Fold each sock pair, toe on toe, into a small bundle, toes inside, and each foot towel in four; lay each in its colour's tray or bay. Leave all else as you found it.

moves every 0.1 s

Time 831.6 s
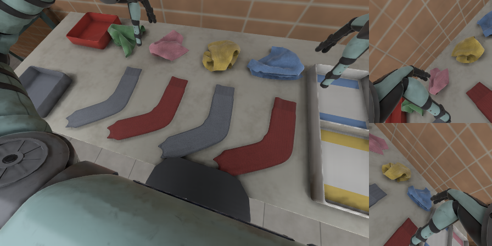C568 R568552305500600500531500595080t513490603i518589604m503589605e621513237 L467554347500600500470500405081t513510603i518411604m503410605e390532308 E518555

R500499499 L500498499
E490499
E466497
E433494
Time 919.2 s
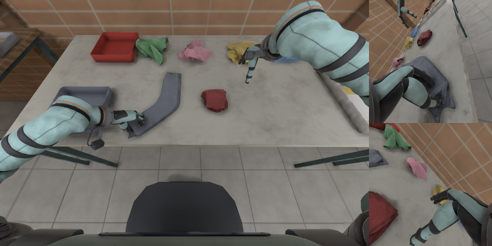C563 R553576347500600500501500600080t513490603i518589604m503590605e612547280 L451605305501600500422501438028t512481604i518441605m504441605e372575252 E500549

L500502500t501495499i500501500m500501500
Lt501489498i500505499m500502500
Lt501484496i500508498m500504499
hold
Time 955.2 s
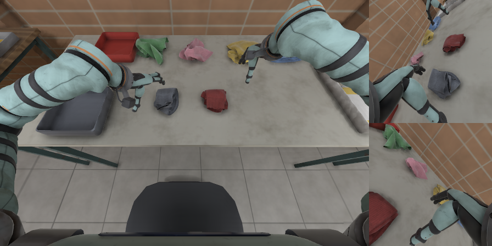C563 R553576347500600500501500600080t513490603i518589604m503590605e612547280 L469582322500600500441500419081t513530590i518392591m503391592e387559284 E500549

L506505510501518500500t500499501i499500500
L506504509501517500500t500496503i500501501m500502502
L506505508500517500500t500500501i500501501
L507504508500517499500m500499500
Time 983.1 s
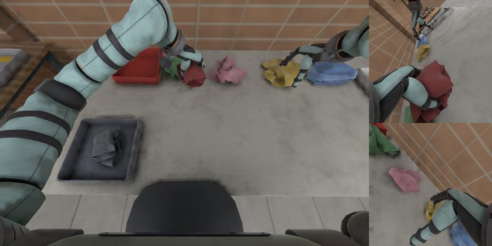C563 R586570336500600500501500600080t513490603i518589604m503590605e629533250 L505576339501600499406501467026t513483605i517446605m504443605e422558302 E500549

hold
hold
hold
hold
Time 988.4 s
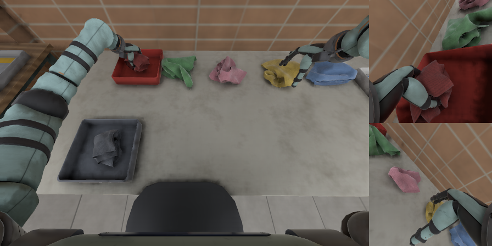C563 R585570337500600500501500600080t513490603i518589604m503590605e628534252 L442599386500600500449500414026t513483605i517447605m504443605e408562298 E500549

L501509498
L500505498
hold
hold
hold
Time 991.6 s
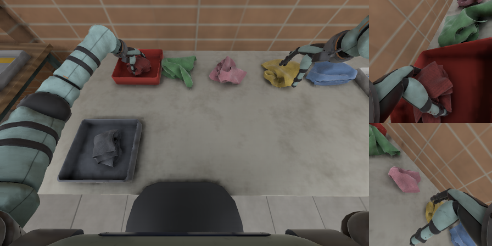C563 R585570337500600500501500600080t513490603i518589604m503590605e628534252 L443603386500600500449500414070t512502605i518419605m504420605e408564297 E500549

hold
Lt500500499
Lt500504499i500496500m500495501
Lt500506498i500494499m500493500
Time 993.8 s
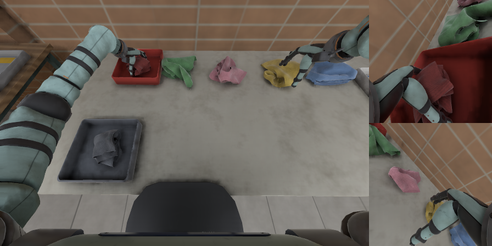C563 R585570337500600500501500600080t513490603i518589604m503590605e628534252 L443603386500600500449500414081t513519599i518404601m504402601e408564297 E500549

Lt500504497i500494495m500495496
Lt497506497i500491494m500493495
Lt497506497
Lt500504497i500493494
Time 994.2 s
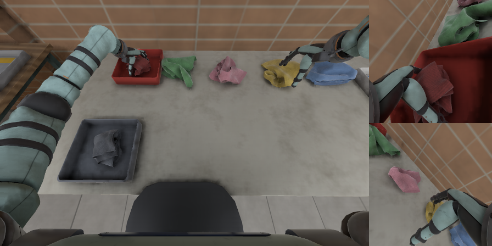C563 R585570337500600500501500600080t513490603i518589604m503590605e628534252 L443603386500600500449500414081t511524596i518399598m504396596e408564297 E500549

Li500495495
Li500496496
Lt501500500i500497496
hold
hold
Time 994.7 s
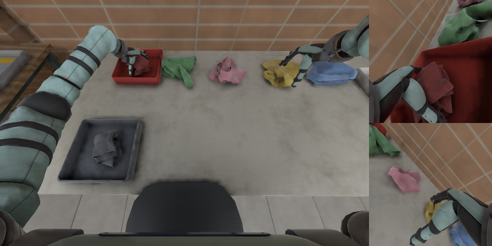C563 R585570337500600500501500600080t513490603i518589604m503590605e628534252 L443603386500600500449500414081t512525594i518396596m504396596e408564297 E500549

Li500501500
hold
hold
L500492498
L500483498
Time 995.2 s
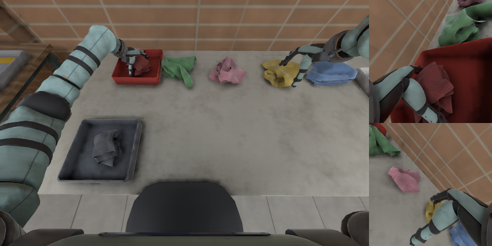C563 R585570337500600500501500600080t513490603i518589604m503590605e628534252 L443602386500600500449500414081t513525595i518397595m504396596e408564297 E500549

L500477498
L499476498
L499475498
L499473498
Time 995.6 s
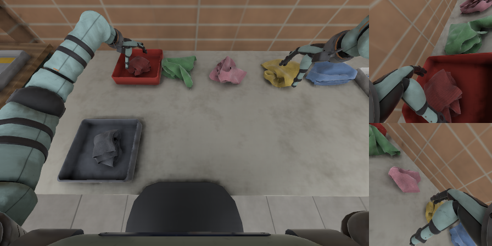C563 R585570337500600500501500600080t513490603i518589604m503590605e628534252 L443592386500600500449500414081t513525595i518397595m504396596e407559298 E500549

L499474498
L500475498
L500481498
hold
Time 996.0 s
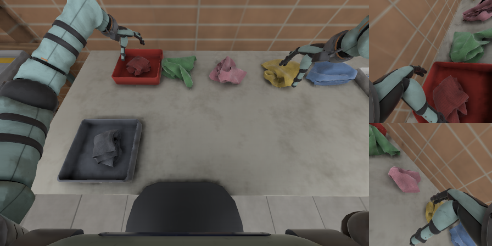C563 R585570337500600500501500600080t513490603i518589604m503590605e628534252 L443583386500600500449500414081t513525595i518397595m504396596e407555299 E500549

hold
hold
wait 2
Lt500498502i500502502m500501501
Lt500494504i500507505m500505503
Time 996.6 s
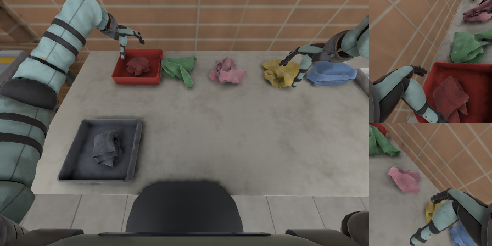C563 R585570337500600500501500600080t513490603i518589604m503590605e628534252 L443582386500600500449500414081t513524596i518397596m504396596e407555299 E500549

Lt501490507i500510507m500510507
Lt501488507i500511507m500513508
Lt502490505i500509505
Lt499494502m500506503
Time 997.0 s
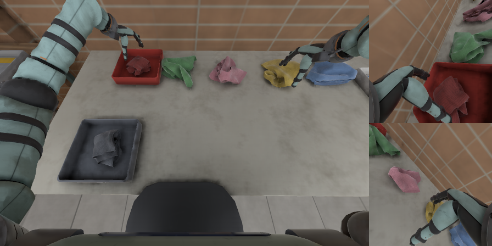C563 R585570337500600500501500600080t513490603i518589604m503590605e628534252 L443582386500600500449500414081t514513602i518408603m504408604e407555299 E500549

hold
hold
R484503502500494500500t499503501i500497501m501497500 L498496491t500497501i500502500m500504500
R468507506500488500500t499508502i500498501m501499500 L496493483t500494501i500503500m500503500
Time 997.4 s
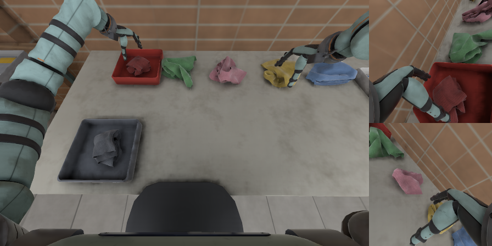C563 R580572338500600500494500600080t513491604i518588605m503588605e627535254 L442581383500600500449500414081t513509603i517415605m504412605e405555298 E500549

R463508507500486500500t500513503i500495502m500497501 L494492480i500504500m500505500
R464509506501486500500t500506500i500495500m500496500 L494492479t500494501i500498499m500501500
R464509505501487500500t500503499i500496500m500495500 L495492479t500491502i501500500m500502501
R463508505500487500500i500496500m500494500 L496493480t500494500i501498498m500505500
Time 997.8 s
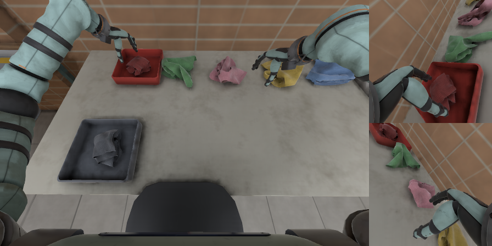C563 R564576341500600500474500597070t513500605i518582605m504584605e623544265 L440579375500600501449500414071t513500605i518419607m504415606e397556293 E500549

R463509507500486500500t500503500i500496500m500490500 L496493481i500504499
R464509508501486501500t500505500i500493500m500493500 L496492482i500506498m500506499
R465508508501487501500t500506500i500491500 L495492482t500497500i500503499m500505500
R465506507500486500500i500495500m500495500 L495493481t500495500i500504500m500507500
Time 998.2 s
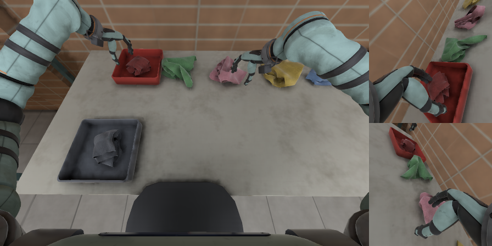C563 R548581345500600500454500589057t513505604i518573606m504576605e615552276 L438576367500600501449500414061t513497605i518424605m504422605e390555289 E500549

R464506506500486500500t500505500i500496500m500495500 L495493480t500495500i500506500
R464508506501487500500t500505500i500496500m500493500 L494493480t500496500m500507500
R465508507501487500500t500505500i500496500m500495500 L495493481t500496500i500505500
R466509507501486501500t500506500i500494500m500493500 L496493481t500496500i500505500m500507500
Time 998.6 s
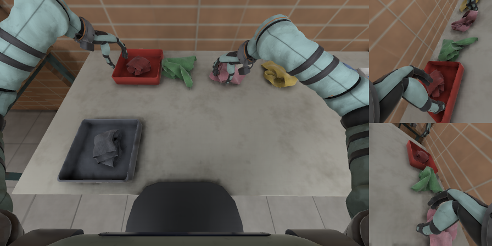C563 R533585349500600500436500577046t513510604i518569606m504569606e605557285 L436574359500600501449500414049t513492605i518431605m504429605e384553283 E500549

R466508507501486501500 L497492481t500496500i500505500
R465508506500487500500t500506500i500493500m500493500 L498493481t500494500i500505500m500505500
R464509505500487500500t500510500m500494500 L497493481t500496500i500505500m500505500
R465511504501487501500t500506500i500494500m500495500 L495493481t500494500i500505500m500507500
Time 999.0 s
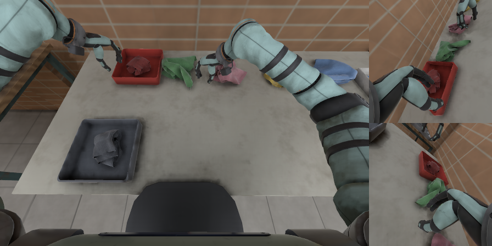C563 R518589352500600500423501564033t513516605i518563606m504562606e592562293 L435572352500600501449500414039t513487605i518436605m504435605e379551278 E500549

R475512503501491501500i500494500m500495500 L495493481t500494500i500505500m500505500
R486513503501496500500i500498500m500499500 L497493482t500496500i500505500m500505500
R491514503501498500500t500506499i500496499m500497499 L499494489t500496500i500504500m500504500
R490513502500498501500t500501500i500499500m500498500 L500497496t500496500
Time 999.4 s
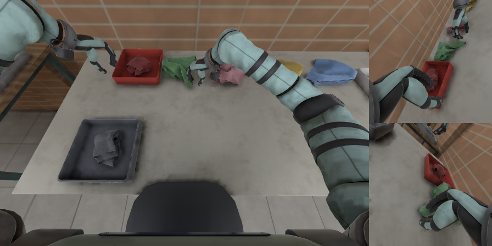C563 R509596355500600500417500556023t513522604i518557605m504558605e585566296 L433569345500600500449500414026t513481605i517443605m504442605e375548273 E500549

R488513503500498501500t500503499i500496499m500498499 Li500502500m500501500
R488513503501498500500t500507498i500494498m500497499 Lt500492498i500505499m500502499
R493509501t500500501i500501500m499500500 Lt500499500i500501500m499500500
R499506499t500498501i500503501m500501501 Li500499500
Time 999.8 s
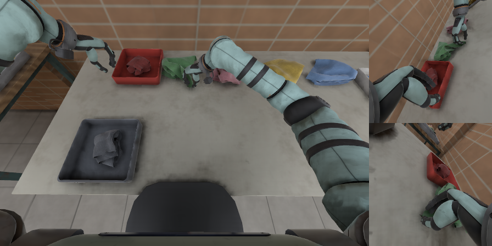C563 R505602356500600500416500554018t513525604i518554604m503556605e580569296 L433570345500600500449500414019t513476604i517445605m503443605e375548272 E500549

R501505498m500501501 Lm500500501
R501505499
R501506499
R502505499
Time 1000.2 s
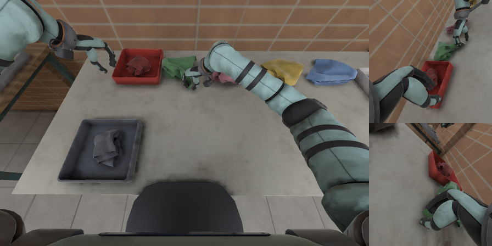C563 R505605356500600501416499554022t513522605i518557605m504557605e580570296 L433570345500600500449500414022t513478605i518444605m504443606e375548273 E500549

R502502499 L501498499
hold
R501500499
hold
Ri500499500
hold
Rm500501500
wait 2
L502498499
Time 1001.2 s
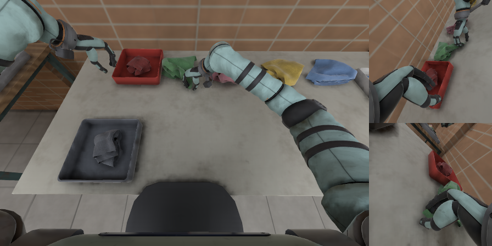C563 R505605356499600501416499554022t513522605i518556605m504557605e580571295 L433570345500600500449500414022t513478605i518444605m504444606e375548273 E500549

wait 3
Rt500502500i500499500
Rt500507499i500496499m500498500
Rt500502500i500499500m500500501
Rt500507499i500495499m500498500
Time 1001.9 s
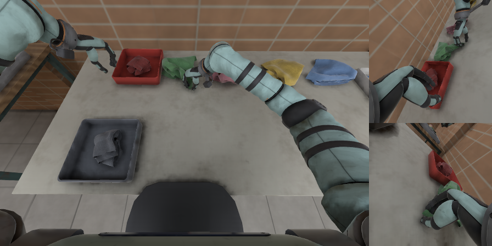C563 R505605356499600501416499554016t513526604i518554605m504555605e580571295 L433569345500600500449500414022t513478605i518444605m504444606e375548273 E500549

Rt500500501i500499500
Rt500501500
Rt501506498i500496499m500497499
Rt501512496i500492498m500495499
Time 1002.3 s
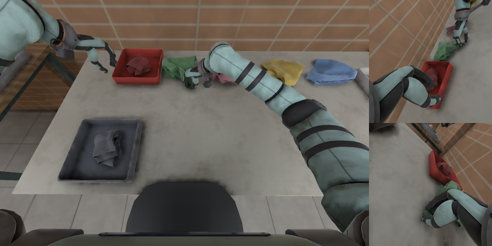C563 R505605356499600501416499554011t513529604i518552605m504554605e580571295 L433569345500600500449500414022t513478605i518444605m504444606e375548273 E500549

Rt501510497i500494498m500496499
Rt501510496i500494498m500497499
Ri500495498m500497499
hold
hold
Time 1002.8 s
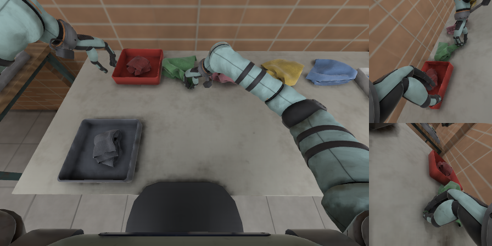C563 R505605356500600501416499554000t514536602i518548603m504549603e580571295 L433569345500600500449500414022t513478605i518444605m504444606e375548273 E500549

Rt500508497m500498500
Ri499494498
hold
R501495499m500498499
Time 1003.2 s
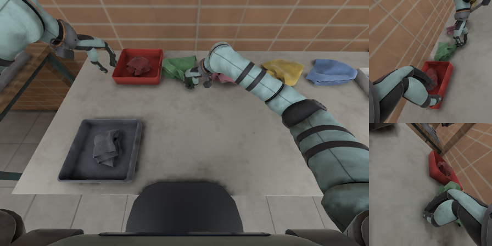C563 R505605356500600501416499554000t514536602i517548604m504549604e580571295 L433569345500600500449500414022t513478605i518444605m504444606e375548273 E500549

R502490498t501509497m500497499
R502486496i500493498
R502484495
R502483495e500496502
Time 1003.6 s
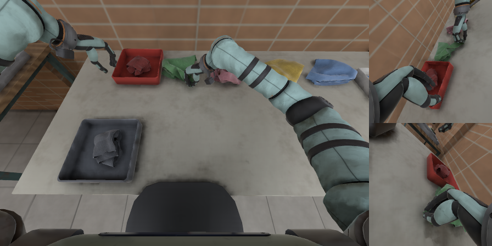C563 R506600355500600501416499554000t514536602i518548604m503549604e581568296 L433569345500600500449500414022t513478605i518444605m504444606e375548273 E500549

R502483495
R502487496t500510496i499492497m500497499
R501493498
hold
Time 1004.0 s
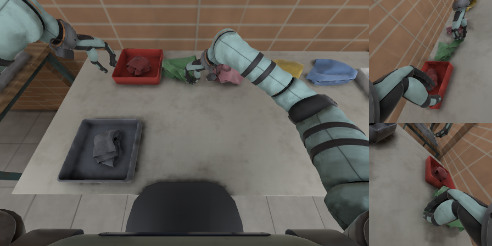C563 R506595354500600501416499554000t514536603i518548604m503548604e582567296 L433569345500600500449500414022t513478605i518444605m504444606e375548273 E500549

Rt501510496
hold
hold
hold
R502498499
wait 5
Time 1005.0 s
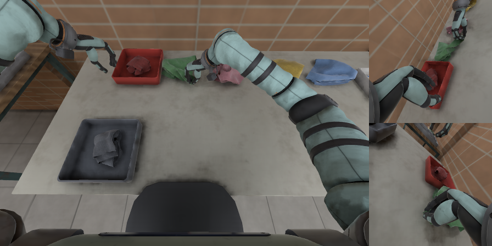C563 R507595354500600501416499554000t514536603i517548604m503548604e583567296 L433569345500600500449500414022t513478605i518444605m504444606e375548273 E500549

R504483496501501502500
R507466493503501504500
R508461493503502505500
R507462494503502505500
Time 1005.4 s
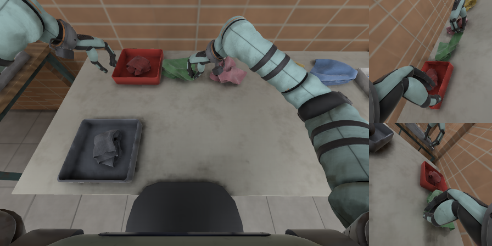C563 R509584352495600504417493556000t514536603i517548604m503548604e587562296 L433569345500600500449500414022t513478605i518444605m504444606e375548273 E500549

R507461495503501505500
R507462495502501504500
R506463494502502505500
R506464493503502505500
